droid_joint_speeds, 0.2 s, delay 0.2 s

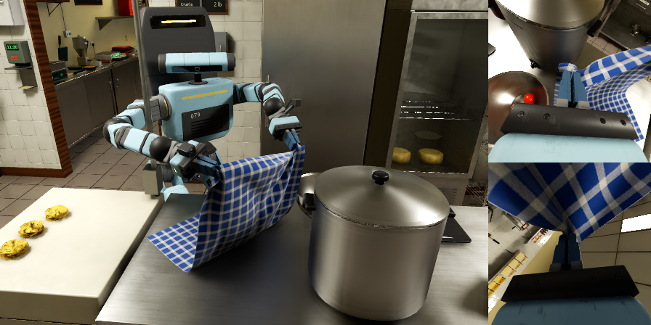R joints 96 42 -87 42 -39 22 149, 935 -516 372, 95 30 -9, -25 89 37, 2. L joints 104 -16 -104 28 -104 41 42, 885 -157 336, 83 -26 -49, -30 -96 0, 3. Torso joints 281. Camera 1634 -985 757, -71 58 -40, 64 77 0

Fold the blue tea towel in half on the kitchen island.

[0.00, 0.00, 0.00, 0.01, 0.00, 0.00, 0.00, 1.00, 0.00, 0.00, 0.00, 0.01, 0.00, 0.00, 0.01, 0.96, 0.000]
